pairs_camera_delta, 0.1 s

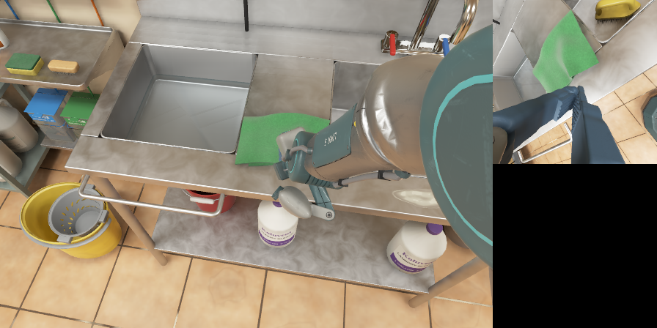R 88 1 767, -6 3 100, 37 93 0, 0. Camera 1623, -4 -53 -85

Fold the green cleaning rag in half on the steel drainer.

position x=-8 y=-20 z=+8 rotation rx=-1.2 ry=-1.6 rz=-3.7 grip=+1
